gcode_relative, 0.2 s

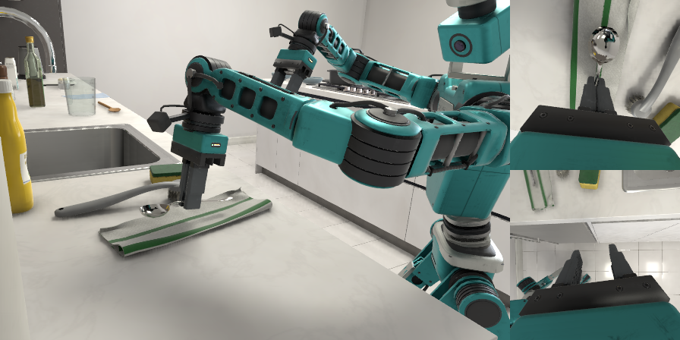R 480 -42 1085, 29 41 -87, 81 -59 0, 51. L 544 368 951, 11 14 -98, 81 -59 0, 6. Camera 287 962 1210, 23 -93 -30, -97 -25 4

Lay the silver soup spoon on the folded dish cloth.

T2 G91 G1 X0.9 Y-0.2 Z-13.1 A0.0 B0.0 C0.0 S4.3
